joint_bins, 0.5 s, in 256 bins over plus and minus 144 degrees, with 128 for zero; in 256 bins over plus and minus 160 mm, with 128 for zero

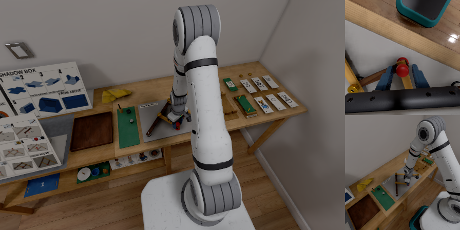R joints 2 40 126 -2 13 149, 470 -16 58, 0 -1 -100, -50 86 -1, 41. Torso joints 580. Base. Head -14 53. Camera -4 132 803, 58 -14 -80, -24 -97 0

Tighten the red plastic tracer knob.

128 128 128 129 128 97 95 128 128 128 128 128 128
